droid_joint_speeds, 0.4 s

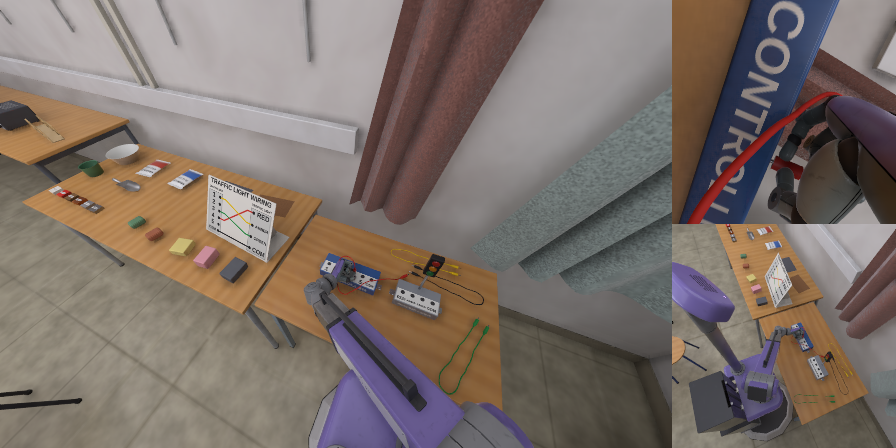R joints -57 58 103 -84 -72 44, 511 312 59, 48 -81 -35, 87 50 4, 0, tips 15 37 104, 22 57 103, 7 33 70, -8 29 64, -17 31 57. Torso joints 709. Base. Head 23 49. Camera 26 203 926, 61 26 -75, 39 -92 0

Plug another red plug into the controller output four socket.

[0.00, 0.00, 0.002, 0.00, 0.00, 0.00, 1.00, 0.000, 0.000, 0.000, 0.000, 0.000, 0.000, 0.000, 0.000, 0.000, 0.000, 0.000, 0.000, 0.000, 0.000, 0.000, 0.000, 0.000, 0.000, 0.000, 0.00, 0.00]
